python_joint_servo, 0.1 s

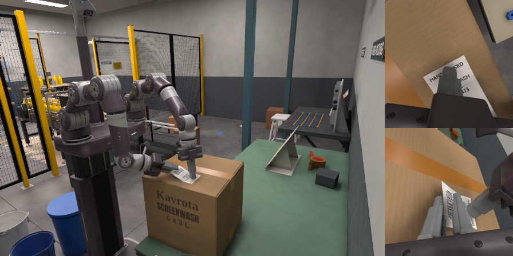R joints 7 45 23 108 -66 -63 128, 493 -55 359, 48 77 -42, 66 0 75, 16. L joints -23 56 8 68 7 35 -23, 581 -46 342, 19 -16 -97, -64 -77 0, 0. Torso joints 878. Base. Camera 1013 -781 806, -48 83 -29, 87 49 -3
right.servo_j([0.114, 0.779, 0.403, 1.889, -1.158, -1.108, 2.235])
right.gripper.move(0.016)
left.servo_j([-0.397, 0.969, 0.135, 1.183, 0.122, 0.613, -0.393])
left.gripper.move(0.000)
torso.move(0.878)
base.move(0.000, 0.000, 0.000)

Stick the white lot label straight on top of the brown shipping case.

right.servo_j([0.124, 0.710, 0.442, 1.985, -1.144, -1.131, 2.177])
left.servo_j([-0.397, 0.971, 0.137, 1.183, 0.122, 0.608, -0.394])
